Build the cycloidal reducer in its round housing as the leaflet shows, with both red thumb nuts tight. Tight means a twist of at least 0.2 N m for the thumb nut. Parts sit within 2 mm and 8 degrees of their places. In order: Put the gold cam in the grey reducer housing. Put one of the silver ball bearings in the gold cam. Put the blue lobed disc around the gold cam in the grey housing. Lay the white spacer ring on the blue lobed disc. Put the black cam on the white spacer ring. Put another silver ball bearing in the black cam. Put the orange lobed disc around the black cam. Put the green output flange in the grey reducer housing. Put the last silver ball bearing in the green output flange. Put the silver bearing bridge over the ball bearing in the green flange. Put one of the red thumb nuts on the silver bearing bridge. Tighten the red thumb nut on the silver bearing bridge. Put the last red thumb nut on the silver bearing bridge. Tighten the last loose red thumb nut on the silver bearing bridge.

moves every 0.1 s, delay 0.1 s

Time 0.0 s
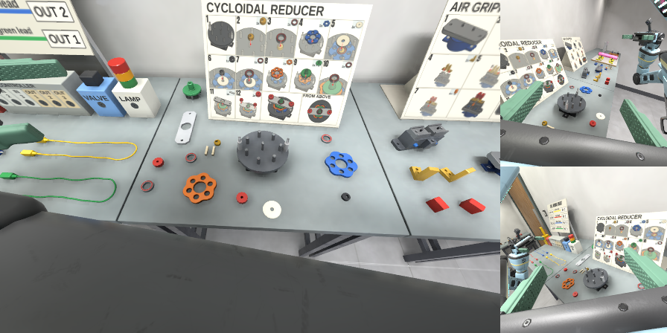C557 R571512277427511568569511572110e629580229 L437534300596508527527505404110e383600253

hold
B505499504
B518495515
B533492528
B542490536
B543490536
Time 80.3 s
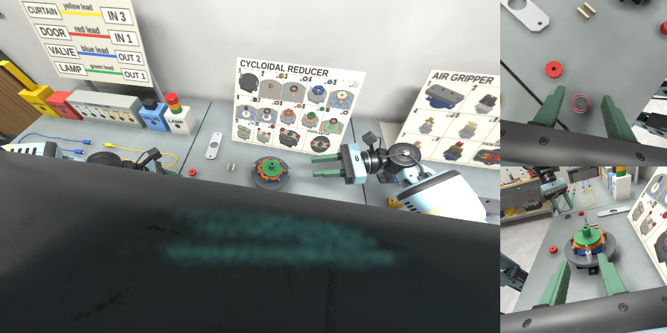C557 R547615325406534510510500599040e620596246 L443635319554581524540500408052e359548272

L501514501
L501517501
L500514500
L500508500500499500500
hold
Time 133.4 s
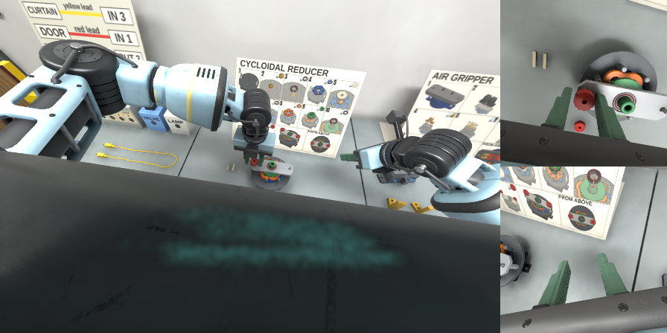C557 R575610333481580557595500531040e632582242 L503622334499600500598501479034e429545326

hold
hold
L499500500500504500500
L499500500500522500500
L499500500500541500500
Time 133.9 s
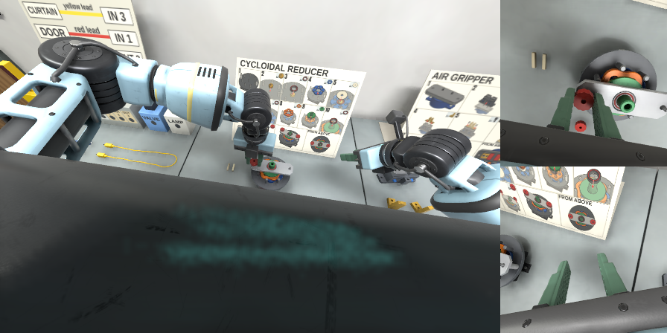C557 R575610333481580557595500531040e631582242 L503622334500600500596500472026e429544326

L499500500500550500500
L499500500500553500500
L499500500500553500500
L499500500500553500500e501496500
L499500500500553500500
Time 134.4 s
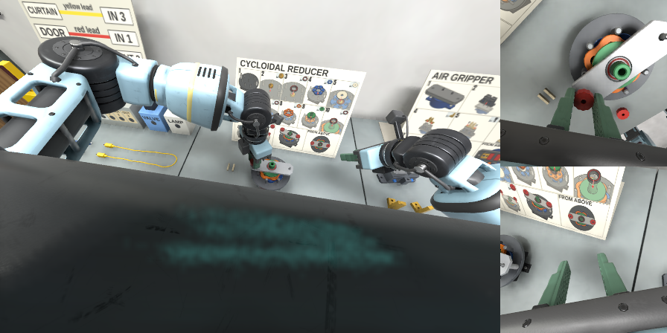C557 R575610333481580557595500531040e631582242 L503622333500600500536500407026e429544326

L498500500500553500500
L498500500500553500500
L499500500500553500500
L499500500500552500500
L499500500500552500500e501496500
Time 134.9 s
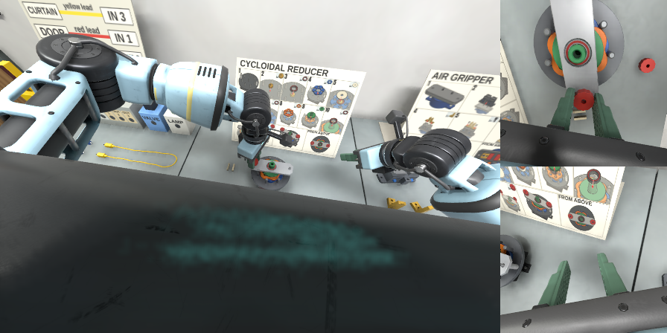C557 R575610333481580557595500531040e631582242 L502623333500600500442500418026e429543326

L499500500500553500500
L499500500500553500500
L499500500500553500500
L499499500500553500500
L499499501500554500500
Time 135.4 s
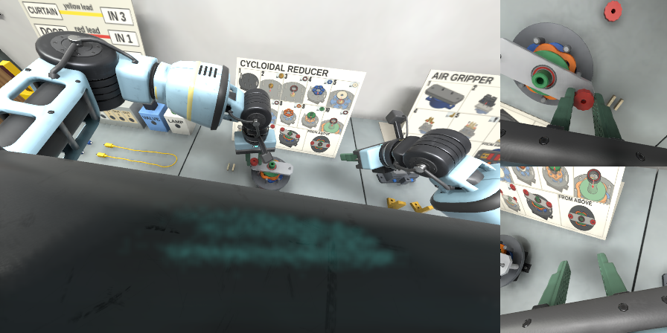C557 R575610333481580557595500531040e631582242 L502623334500600500400500501026e430542326

L499499500500554500500e501495501
L499499500500554500500
L499500500500550500500
L499500500500532500500
hold
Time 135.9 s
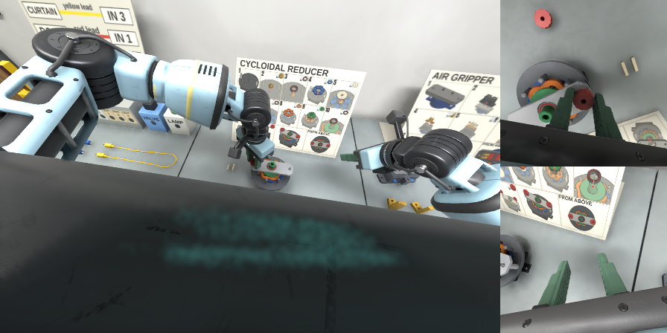C557 R575609333481580557595500531040e631582242 L502622334501600499440501580027e430541326

L499500501501502501500
hold
hold
L499500501500514500500
L499500501500525500500
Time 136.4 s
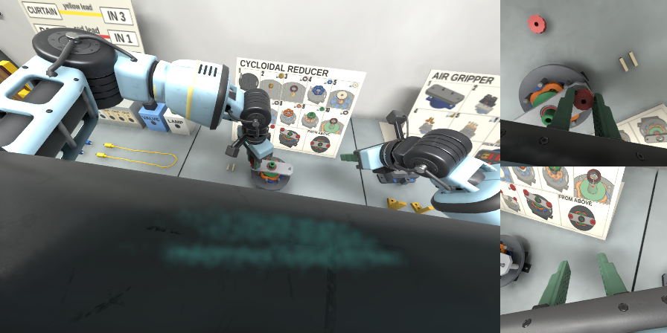C557 R575610333481580557595500531040e631582242 L502622334500600500446500584026e430541326

L499500501500520500500
hold
hold
hold
L500500501501501500514
L500500501501501500509
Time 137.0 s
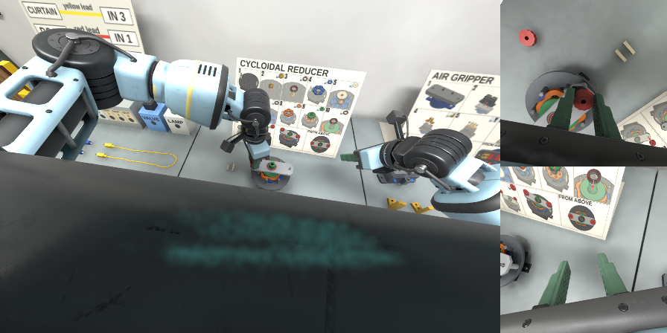C557 R575610333481580557595500531040e631582242 L502622334500600499465501594026e430541326

hold
hold
hold
hold
R491499497498498500508 L500489499500499501500
R481498493496495499500 L499479499499497501500
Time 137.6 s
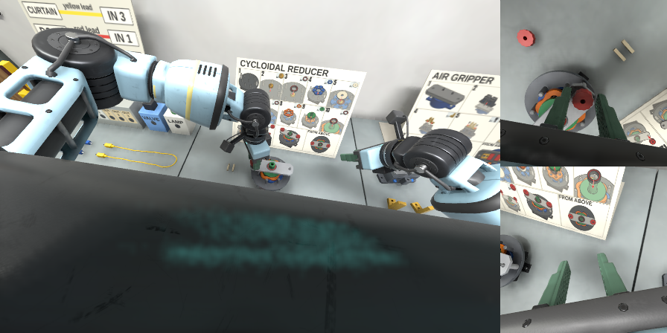C557 R575610333481580557595500531040e632582242 L502622334500600500466500594035e430541326

R467497487494491497500 L496482501499492501500
R456497482491488496500 L493492502499486502500
R449496479489486495500 L493498502499483503500
R448496479489485494500 L493499502498482503500e500496499
R450500480490485493500 L493499502498482502500
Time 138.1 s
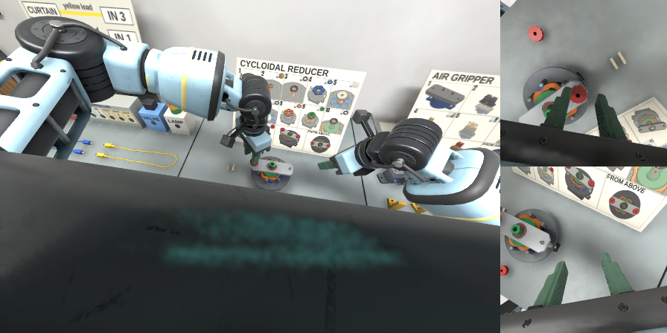C557 R553608324477589540587500550048e624586255 L499616334496600498446500584035e428538326

R451505480490486493500 L493498502498482502500
R452511480490486493500 L492500501498481503500
R452514481491486493500e464499536 L492500502498481502500
R453518481491485492500e469487537 L492500502498482502500
R456522481492485491500e467487534 L492499502497482502500
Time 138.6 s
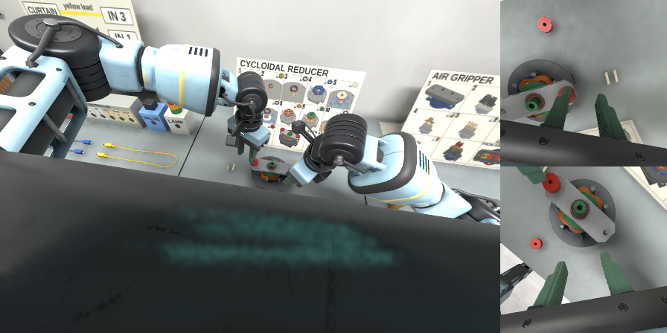C557 R527613313482597518570500571048e605589275 L495615335494600492421500561035e427537326

R458524482493486491500e462490530 L493498502497482502500
R458526481492486491500e458493526 L493499501497482501500
R460526484493486491500 L493499501497482501500
R464526487495488492500 L493499502497482501500
R477526492497493495500 L493500502497482501500
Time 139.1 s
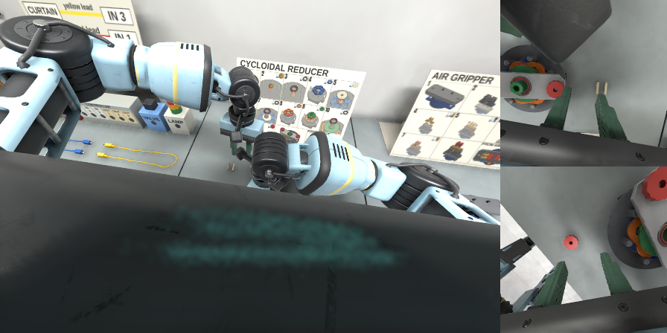C557 R507625305496600503551500586048e584584291 L491615336495599486406500534035e423537325

R491523497499497498500 L494499501497482500500
R500514499 L495499501497482500500
L495499501497482500500
R500500500 L493499502497482500500
L493500502497482500500e490498498
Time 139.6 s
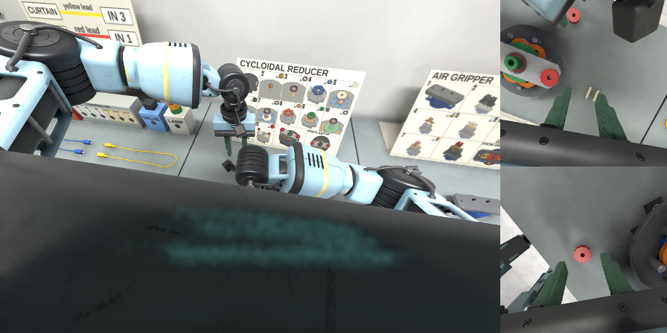C557 R501634303500600500545500589048e576587291 L488614337501598479400501497035e418538325

L494499502496482500500
L494499502497482499500
L494499501497482499500
L494499501497482499500
L495499502497482499500
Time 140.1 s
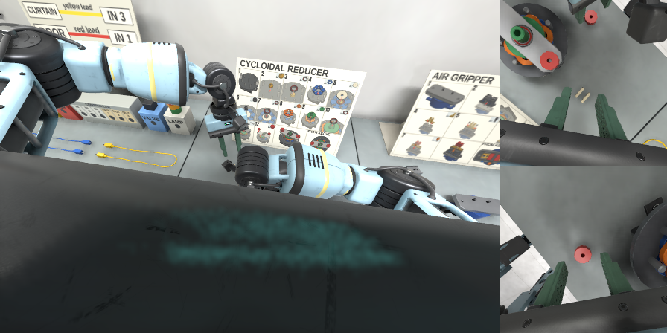C557 R501634302500600500545500589048e576587291 L484614337510596475407500464035e412538323

L495499503497482498500
L495499503497482498500
L495499503497482498500
L495499503498482498500
L494499503498482498500e486497493
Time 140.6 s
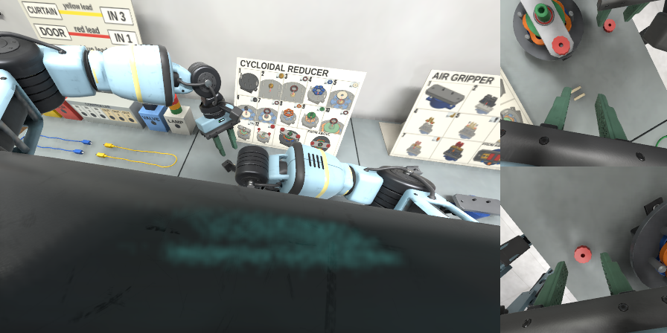C557 R501634302500600500545500589048e576587291 L482613339522594475424500435035e405539320

L494499503498482498500
L494499504498482497500
L494500503498482497500
L494499503498482497500
L494498504499482497500
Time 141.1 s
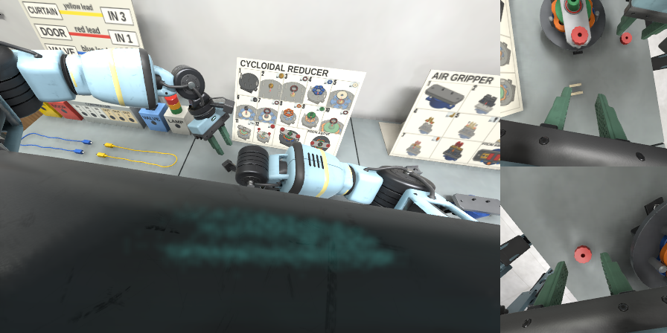C557 R501634303500600500545500589048e576587291 L479613341534592481451500413035e397539316

L495499504499482497500
L495498504499482497500
L494499505499482497500
L494499505499482497500e487496491
L494499505500482497500
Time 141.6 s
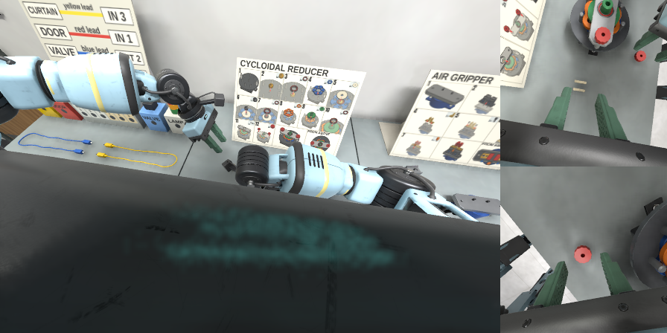C557 R501634303500600500545500589048e576587291 L476612343544590493482500402035e389539312

L494498505500481497500
L494499505500481497500
L493499505500482497500
L493499505501482496500
L494498505501482496500
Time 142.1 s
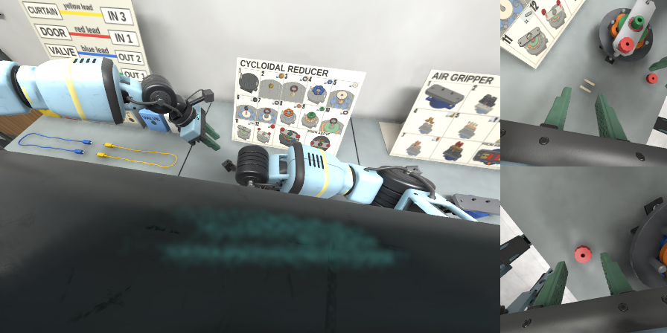C557 R501634303500600500545500589048e576587291 L473611346549587509517500401035e383538307

L493498505501482497500
L492499505501482497500e493497493
L492499505501482497500
L492499505501482498500
L492499505502481498500
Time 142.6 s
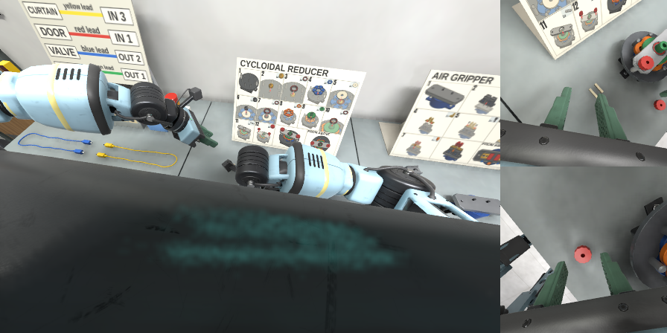C557 R501634303500600500545500589048e576587291 L469611348548584527549500413035e378537302

L492499505502481497500
L491499505502482497500
L491499505502483498500
L493499505502484498500
L495499504502490498500
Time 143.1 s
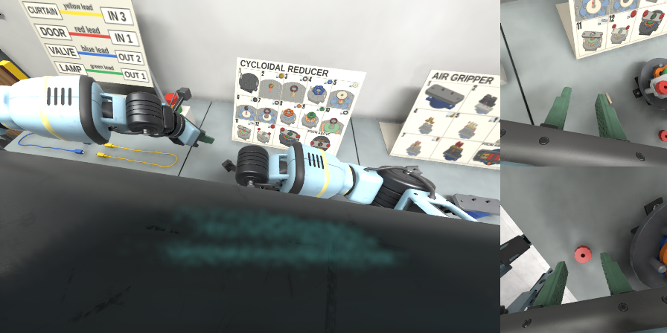C557 R501634303500600500545500589048e576587291 L465610351540581543572501431035e375541299

L498500501501496499500
hold
hold
R499505500
R499511500
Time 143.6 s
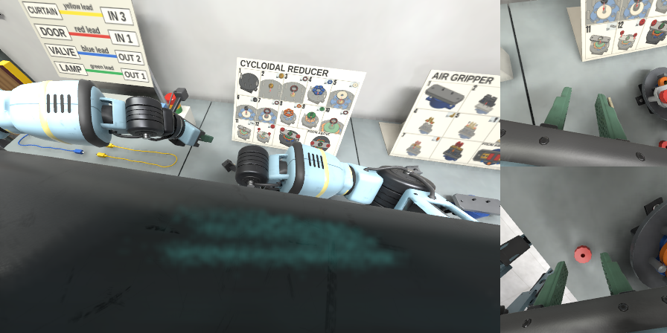C557 R501634303500600500545500589048e576587291 L463610352537579548579500438035e374543298

R498515500
R499516500
R499513500
R500510500
hold
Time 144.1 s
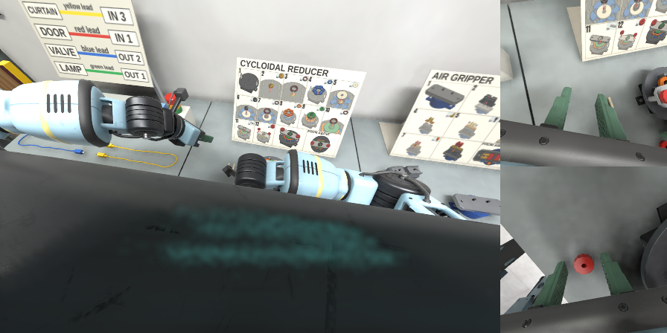C557 R500641303500600500545500589048e576589290 L463610352537579548579500438035e374543298

hold
R500500500
R500500500500500500460
R500500500500500500460
R500500500500500500460
R500500500500500500471
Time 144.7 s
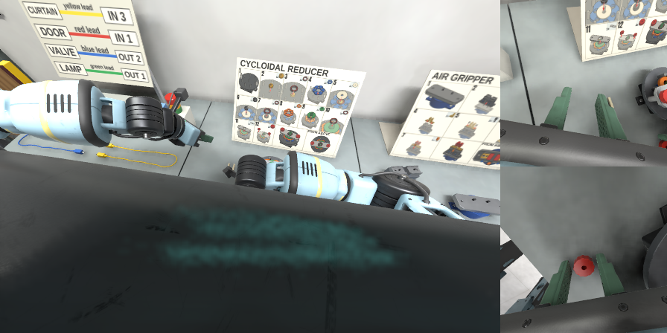C557 R500643303500600500545500589036e576590289 L463610352537579548579500438035e374543298

hold
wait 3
R500491499
R501481500500499500500
R505474503500496500500
R508472507500493500500
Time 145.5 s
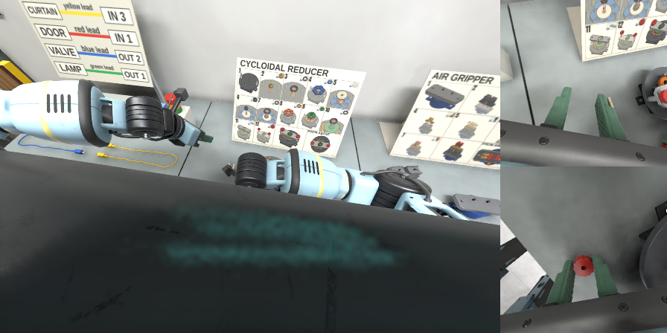C557 R500639302500600500545500590026e576588290 L463610352537579548579500438035e374543298

R514476512500488500500
R518481516500483500500
R520484517499482500500
R519484517499482500500
R519485516500481500500
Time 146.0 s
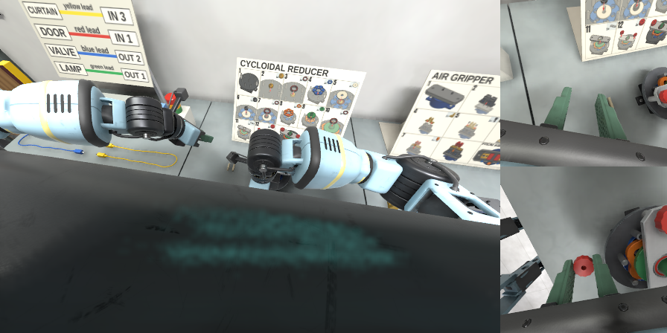C557 R508627309500600500522500598026e583579294 L463610352537579548579500438035e374543298

R519485516500481500500
R521486516500482500500
R521486516500482500500
R521485516500482500500
R520485516500481500500
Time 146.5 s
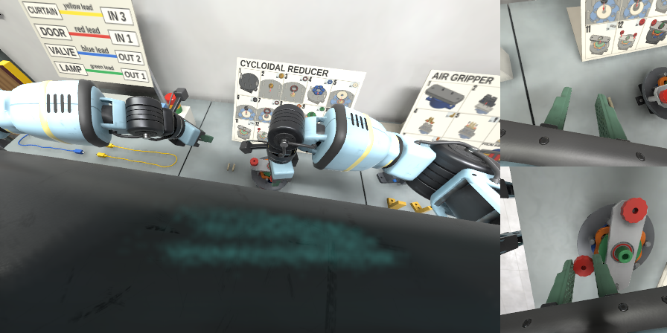C557 R517619317500600500491500600026e592570295 L463610352537579548579500438035e374543298

R520485517500481500500
R520486517500482500500
R519488515500484500500
R516492513500483500500
R509496508500471499500
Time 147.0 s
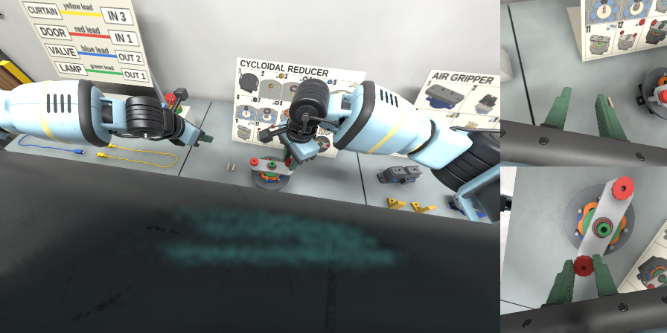C557 R529611326500600500455500589026e599563294 L463610352537579548579500438035e374543298

R502499503500458499500
R499500500500452500500
R500500500500451500500
R501500500500450500500
R501500500500450500500
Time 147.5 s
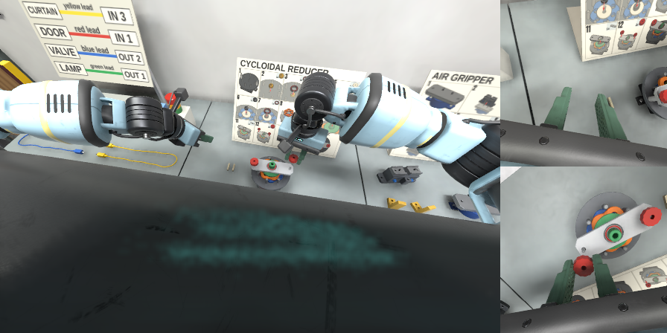C557 R532610329500600500407500536026e600559294 L463610352537579548579500438035e374543298

R500500500500450500500
R500500500499451500500
R500500500499451500500
R499500500500454500500
R500502500500470500500
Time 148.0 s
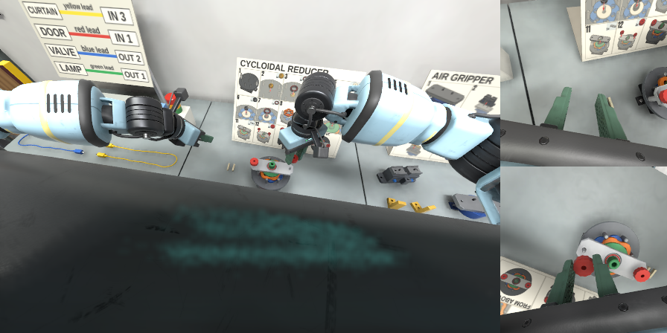C557 R532610329500600499415500447026e601556295 L463610352537579548579500438035e374543298

R500503500
hold
hold
hold
R500505500
R500512500
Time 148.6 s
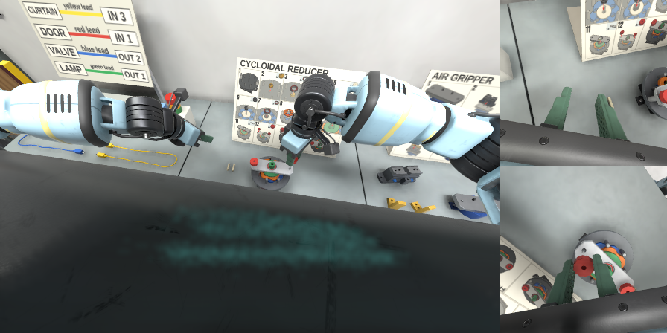C557 R532611329500600500432500427026e601555295 L463610352537579548579500438035e374543298

R500518500
R500520500
R500516500501502500500
R500510501501504500500
R500506500500508500500
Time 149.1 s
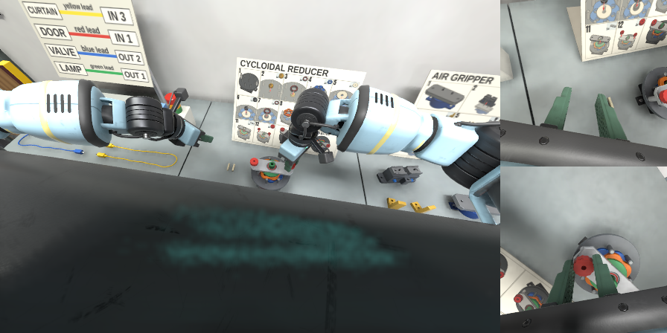C557 R531619329500600500431500428026e600560294 L463610352537579548579500438035e374543298

R500506500500511500500
R500506500500508500500
hold
hold
R499502501500522500500
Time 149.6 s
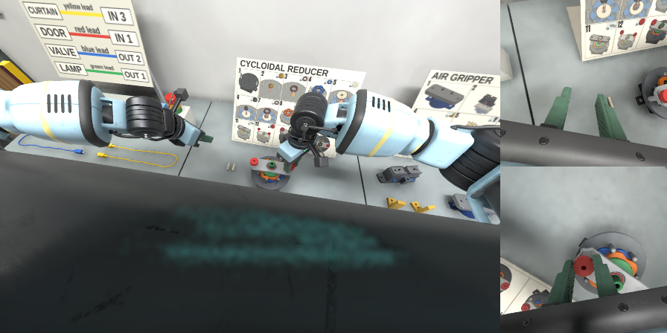C557 R532621329501600500422500437026e600561294 L463610352537579548579500438035e374543299

R499502500500544500500
R499502500500553501500
R499502500500553500500
R499502500500553500500e498513497
R499502500500554500500
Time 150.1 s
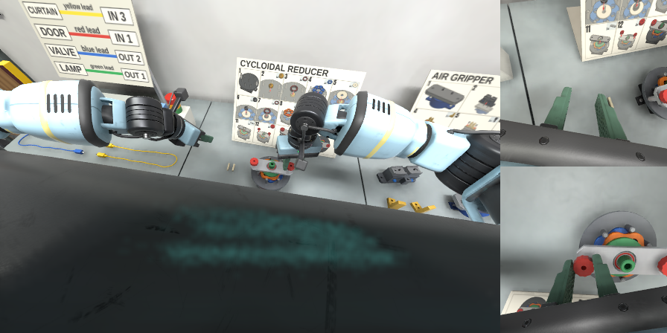C557 R532621329500600500400500493026e600564293 L463610352537579548579500438035e374543298

R499502501500554500500
R499502501501554500500
R499502501501554500500
R499502501500553500500
R499502501500553501500
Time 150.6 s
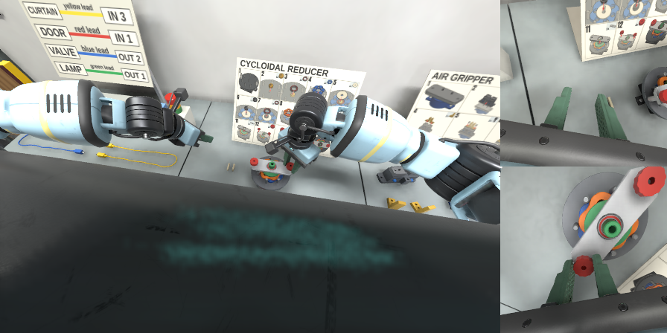C557 R531621329500600500439500579026e599569292 L463610352537579548579500438035e374543299

R499502501501554500500
R499502501500554500500
R499502501500554500500
R499502501501553500500
R500502501501553500500e495516494
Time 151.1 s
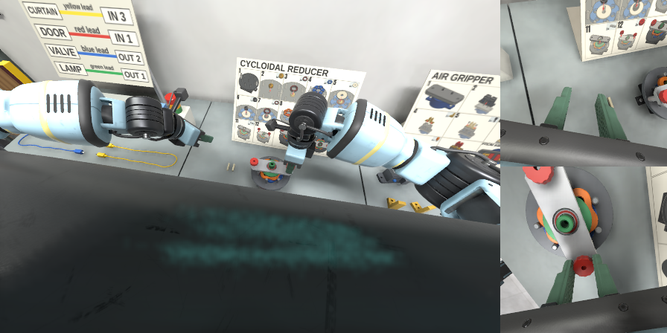C557 R531621329500600500541500591026e597575290 L463610352537579548579500438035e374543298

R500502501501554500500
R500502501501554500500
R500502501501554500500
R500502501500554500500e499504498
R500502501500554500500
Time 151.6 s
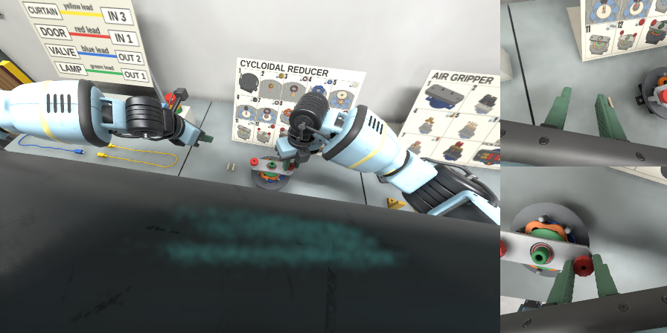C557 R531621329500600500599500516026e594582288 L463610352537579548579500438035e374543299

R500502501500553500500
R500502501500552500500e499505498
R500502501500552500500
R500502501500551500500e497506497
R500502500500551500500e500501499
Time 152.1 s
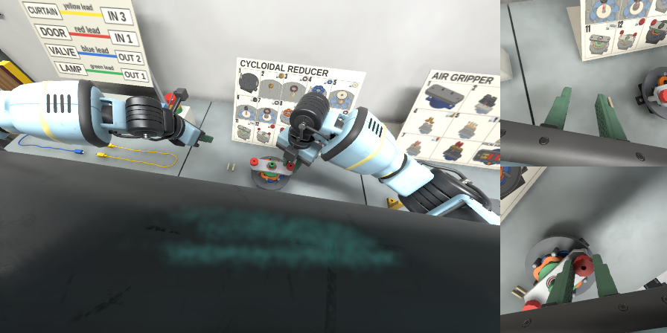C557 R531621329500600500576500434026e593584287 L463610352537579548579500438035e374543299

R500502500500552500500
R500502501500552500500
R500502501500536500500
R500502501500515500500
hold
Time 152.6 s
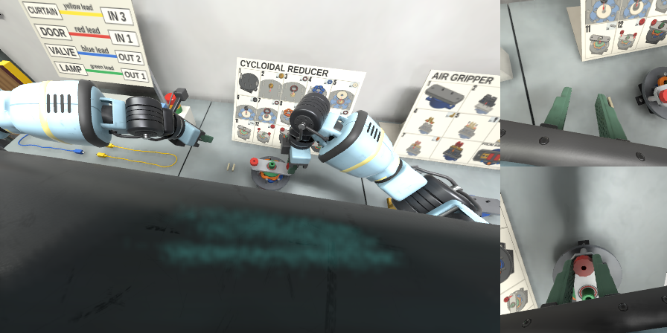C557 R532621329500600500490500401026e592588285 L463610352537579548579500438035e374543299

hold
R500502501500500500515
R500502501500500500508
hold
hold
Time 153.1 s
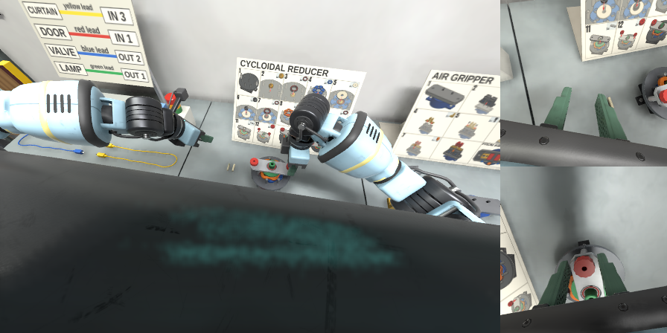C557 R532622329500600500487500401034e591588285 L463610352537579548579500438035e374543298

R500499500500492500500e506490504
R500499500500472500500e514474511
R500500500500455500500e516469512
R500500500500448500500
R500499500500447500500
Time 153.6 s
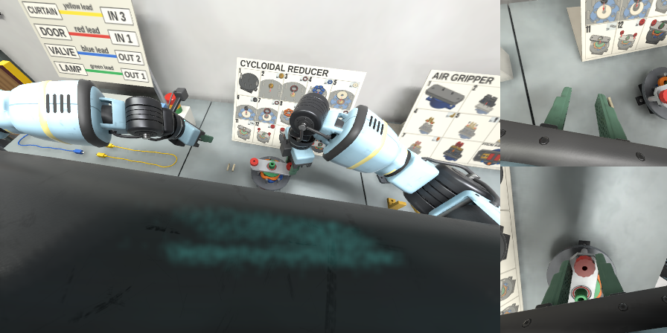C557 R531621329500600500524500403034e596580288 L463610352537579548579500438035e374543298

R500499499500446500500
R500500500500446500500 L500500500
R500500500500447500500
R500500500500447500500
R500500500499447500500
